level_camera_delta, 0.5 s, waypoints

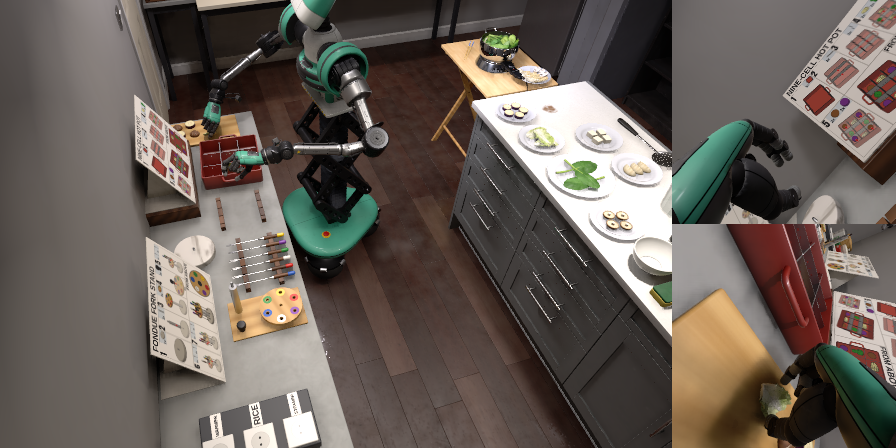R -590 1402 1858, -49 87 -11, 23 0 -97, 25, tips 15 19 125, 15 74 126, 6 44 75, -10 40 66, -21 39 60. L -379 1202 1337, -60 74 -29, 78 63 -1, 31, tips 15 -24 124, 23 -70 125, 6 -70 125, -10 -40 66, -22 -38 59. Base. Camera 1435, 0 74 67, 100 0 0

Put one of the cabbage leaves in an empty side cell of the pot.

R500500500500501499487t500508500i500489500m500500500r500500500l500500500 L500500500500500500499t500500500i500501500m500502500r500500500l500500500 B500500500
